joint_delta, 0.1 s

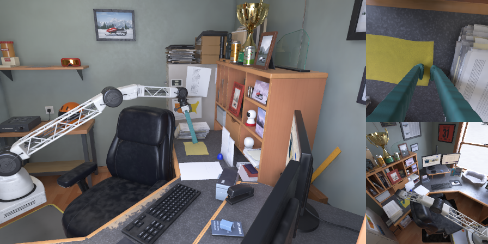R joints 26 59 38 -6 67 23, 1172 -573 29, 20 -22 -96, 73 68 0, 20. Torso joints 235. Camera -299 -1560 771, 76 57 -32, 60 -80 1

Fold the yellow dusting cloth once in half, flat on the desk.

R501498506502494500480
